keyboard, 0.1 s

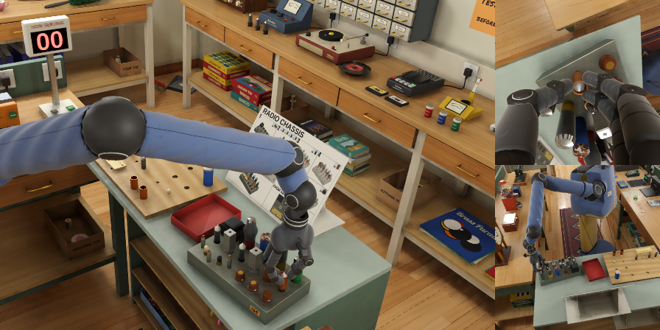R 165 1018 1092, -4 100 4, -97 -3 -23, 12, tips 0 -18 176, 15 17 178, -15 17 178. Base. Camera 1127, 3 53 85, 100 -6 0

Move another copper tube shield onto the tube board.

> r2 x12
